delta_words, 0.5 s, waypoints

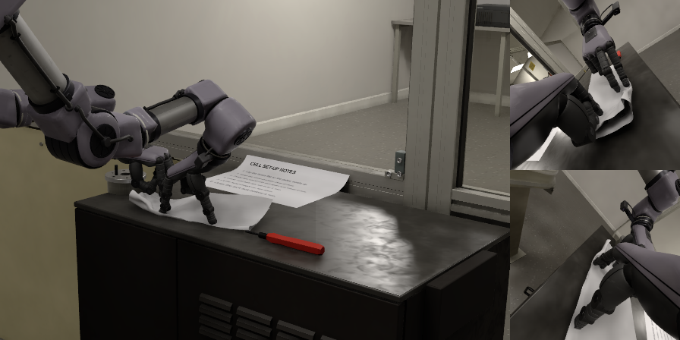R -126 500 1598, 4 99 12, -83 -3 55, 96, tips 15 -12 123, 26 102 126, 5 106 125, -11 40 66, -27 38 60. L -184 503 1707, 39 91 -13, -86 41 30, 0, tips 21 -44 80, 21 -49 125, 5 -43 74, -11 -40 66, -27 -38 60. Base. Camera 515, 0 25 97, 100 -1 0

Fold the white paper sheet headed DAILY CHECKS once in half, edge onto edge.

R left 16 up 17 away 17 tipaway 3 cw 8 tipleft 4t500500500i500504498m500500499r500500500l500500500 L down 1 near 1t500500500i501495501m500500500r500500500l500500500 B500500500
